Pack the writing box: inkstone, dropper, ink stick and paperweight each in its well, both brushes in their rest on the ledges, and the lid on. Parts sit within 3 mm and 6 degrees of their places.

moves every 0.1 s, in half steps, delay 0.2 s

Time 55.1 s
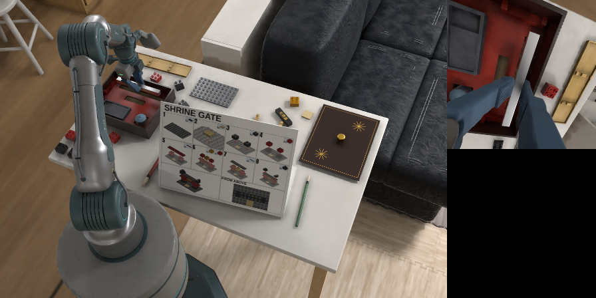C556 R401834549504600507541492591015e404707474

R502516504
hold
hold
hold
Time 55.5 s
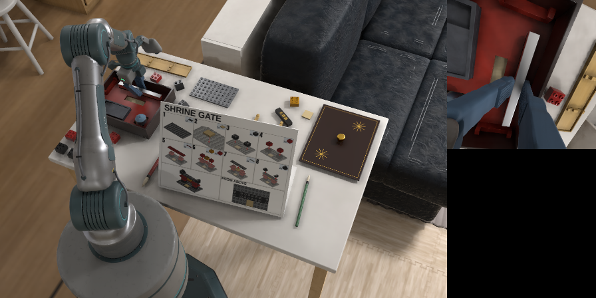C556 R401838549504600507541492591015e404710476

R499502503501500502500
R497502503502500505500
R499504503
R501506502
R503506501498500501500
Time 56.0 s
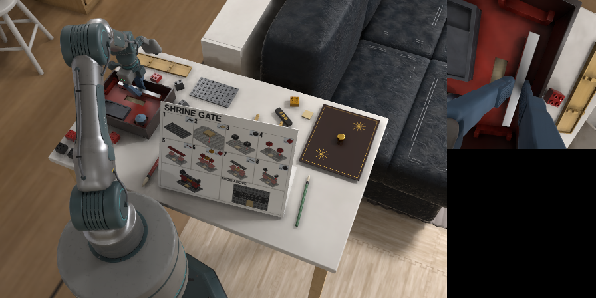C556 R400838549502600508541492591015e404709476

R504504500
R506500499
R506500499
R504502500499500498500
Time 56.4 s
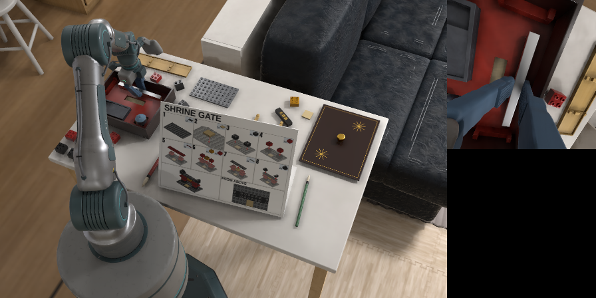C556 R400839549502600508541492591015e405710476

R503504501498500496500
R503504501
R501504502499500498500
hold
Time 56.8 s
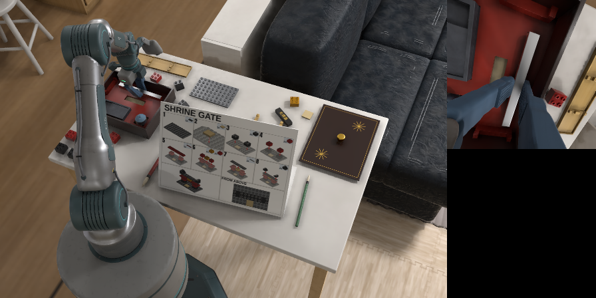C556 R401839548504600507541492591015e404710477

R501504502
R501502502498500501500
hold
hold
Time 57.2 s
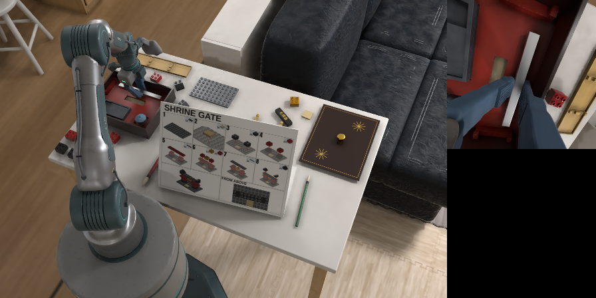C556 R401840548504600507541492591015e404710477

R502504504500500500514
R502504505500500500505
R502502505
R503500503
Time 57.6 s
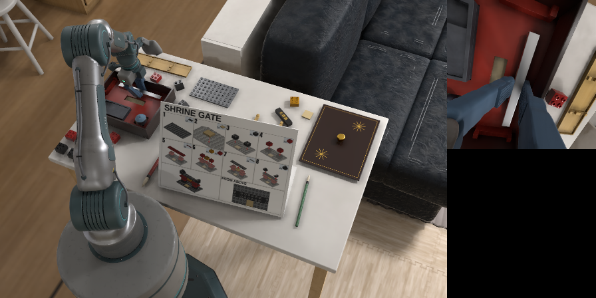C556 R400840549504600507541492591027e404711477

R503496501
R503488501
R503470501
R504452500
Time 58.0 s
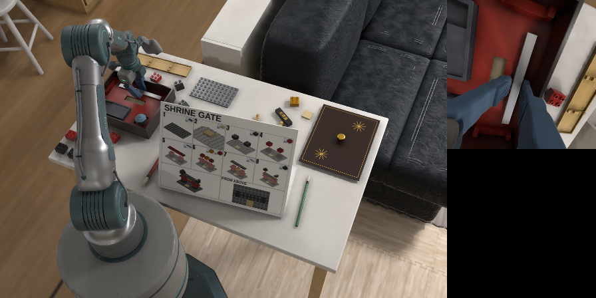C556 R401838549504600507541492591021e404710476

R511438500500502500500
R523432497500502500507
R549440492500506500500
R573454487500510500500
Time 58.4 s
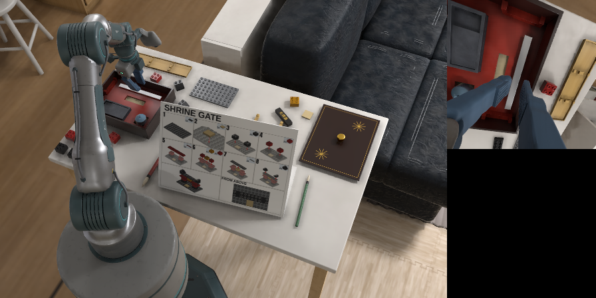C556 R403826548504600507542491590021e405703471

R593466483500512500500
R600470480502512499500
R605472480501514497500
R605476480501514497500
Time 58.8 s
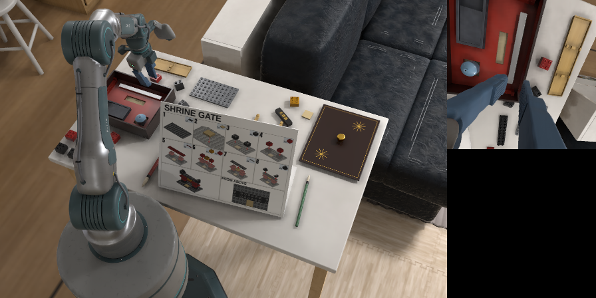C556 R420816544505600508549490587028e414697465

R605480480501514497500
R607486479501514497500
R608494478501514497500
R608500478502514499500
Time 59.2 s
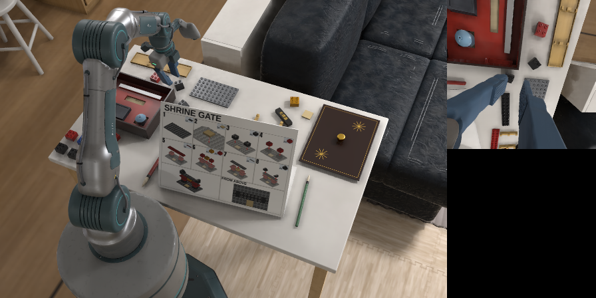C556 R442811539507599509557489581028e423694460

R608504478500514500500
R609504480501512497500
R609504480501512497500
R608502478501514497500
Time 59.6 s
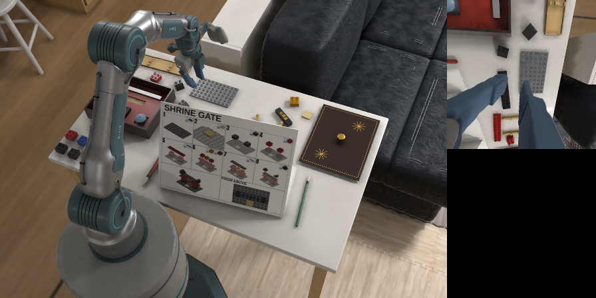C556 R464811534508599509565488575028e433695457

R608504478501514497500
R609506480501514497500
R607512479501514497500
R605522480501514497500
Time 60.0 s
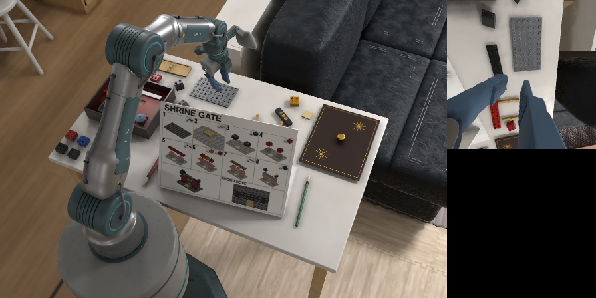C556 R486812529509599510572487568028e443697456

R601538481500514496500
R599548482500514496500
R597552483501514497500
R597552481503514497500
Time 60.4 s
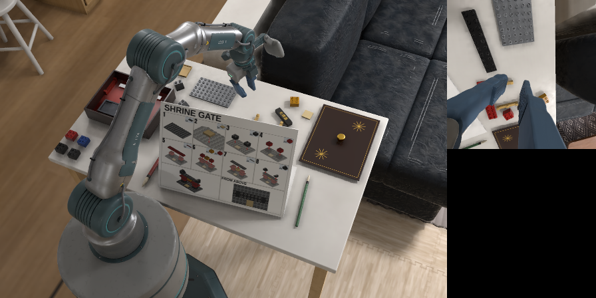C556 R507818524512599509578485561028e454704456

R593552483503512497500
R587548483501512497500
R568538490501510497500
R545526493
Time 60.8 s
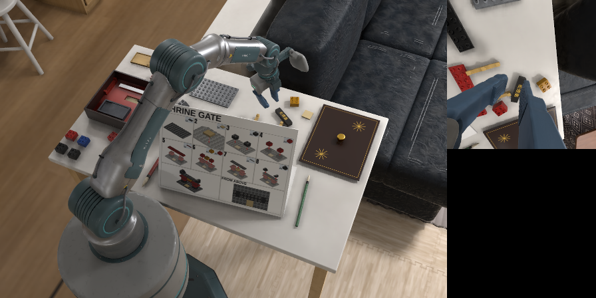C556 R526828520514599509583484553028e465715457

R522514499
R509506500499502498500
hold
R502504504500500500500
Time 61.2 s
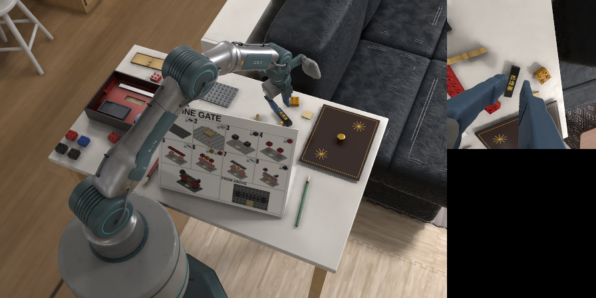C556 R532831519515598509584483551028e468718457

hold
R503504503
hold
hold
hold
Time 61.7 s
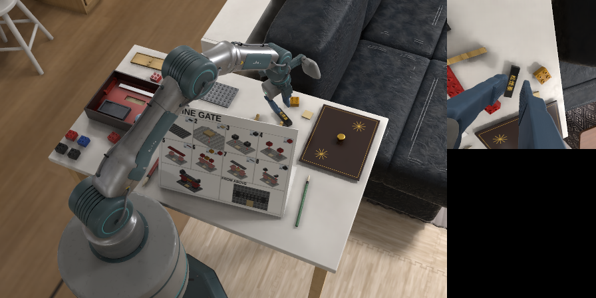C556 R532831519515598509584482551028e468718457

hold
R502504504
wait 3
R503512503
R502522505
R502536505
R502546505
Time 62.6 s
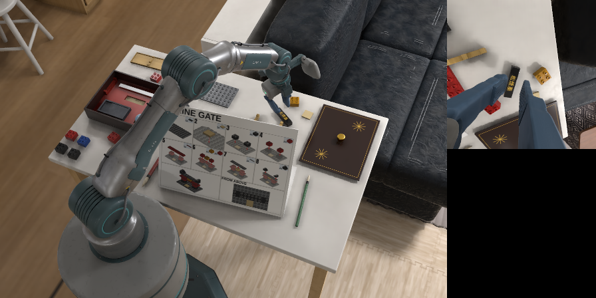C556 R531832519515598509584482551028e469719458

R502546504
R502538504
R503524501
R503516501
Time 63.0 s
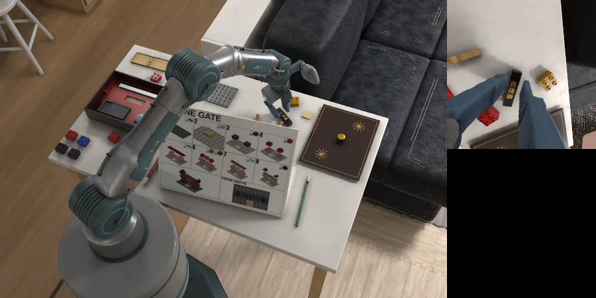C556 R531840519515598509584483551028e470724459

R501508502
R498506501
hold
hold
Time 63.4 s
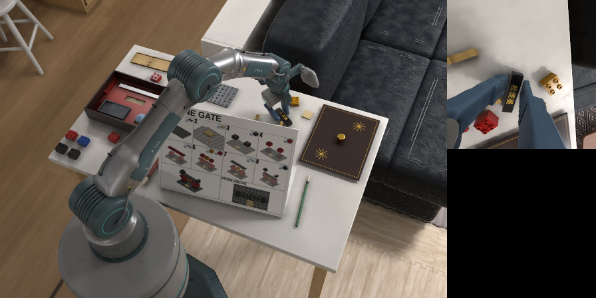C556 R531843519515598509584483551028e470724460

hold
R503504503500500500473
R503504501
hold
hold
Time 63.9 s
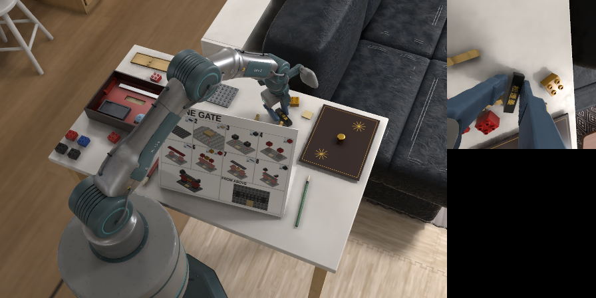C556 R531843519515598509584482551023e470724460

hold
hold
R502496504
R502488504
R501468502
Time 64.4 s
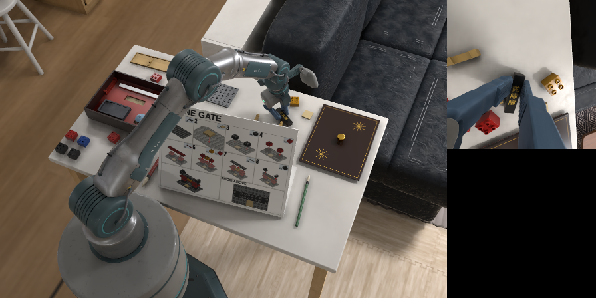C556 R531842519515598509584482551019e470724459

R496452502
R480440504498498501500
R456444509498494501500
R429456516500490500500
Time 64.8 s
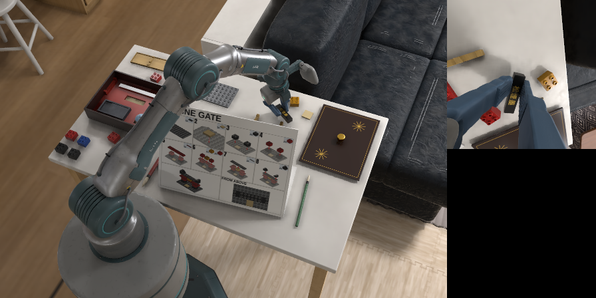C556 R530834519515598510584482551019e467717457

R408468519500488500500
R395474520498486501500
R393476519498486501500
R393480519501486502500
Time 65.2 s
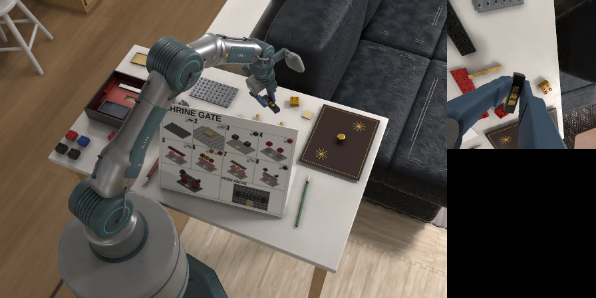C556 R513825522515598511580481557019e456706457

R391484520501486502500
R389490521499486503500
R389498521499486503500
R389502521501486502500
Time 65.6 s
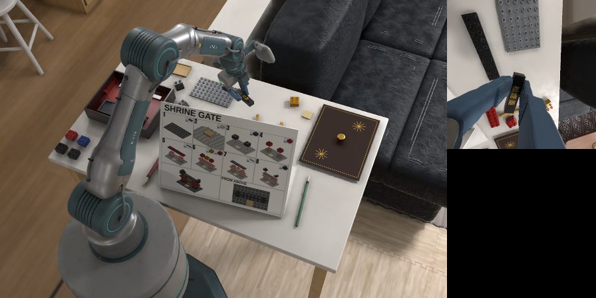C556 R490820526515598512574481565019e443698456

R389502521501486502500
R389502521501486502500
R389504521501484502500
R389504521501484502500
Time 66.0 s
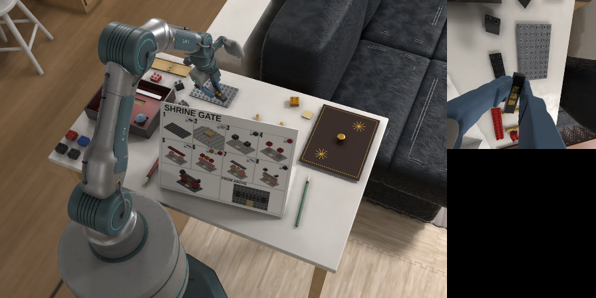C556 R466819530513598514567481572019e432694457

R388504519498486501500
R389504521500486500500
R389506521501486502500
R389510521501486502500
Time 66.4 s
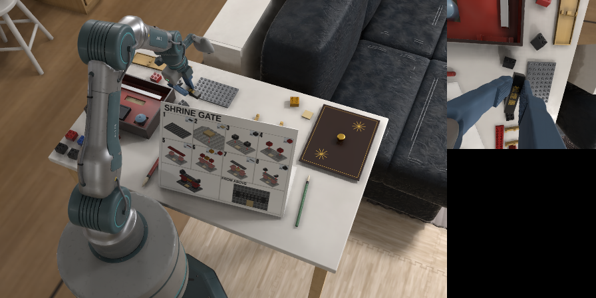C556 R443819534513598515559480578019e421692458

R389512521501486502500
R389514521501486502500
R391516520501486502500
R395518520499486503500
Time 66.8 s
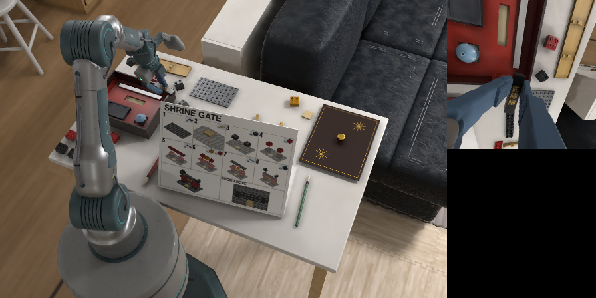C556 R419821538511598517551480584019e410693461

R401516520499486503500
R424512516501490502500
R451510508501494502500
R478506505501496502500
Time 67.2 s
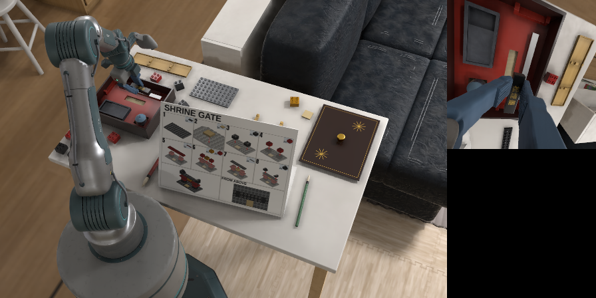C556 R397824542509598518542480588019e400696464

hold
hold
hold
R503512503499500503500
